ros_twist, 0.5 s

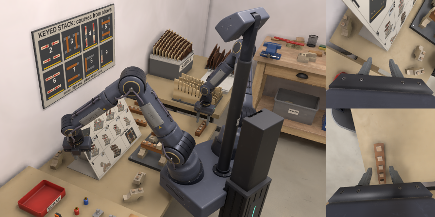R 384 -306 60, 0 0 -100, 91 41 0, 50. L 373 472 173, 18 -27 -95, -64 -76 9, 50. Base. Camera -668 946 1105, 64 -57 -52, -63 -77 6

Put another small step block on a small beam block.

right_twist: {linear: {x: 0.000, y: 0.001, z: 0.000}, angular: {x: 0.00, y: 0.00, z: 0.00}}
right_gripper: {position: 0.050}
left_twist: {linear: {x: 0.153, y: 0.088, z: -0.069}, angular: {x: 0.00, y: -0.19, z: -0.25}}
left_gripper: {position: 0.050}
cmd_vel: {linear: {x: 0.000, y: 0.000}, angular: {z: 0.000}}
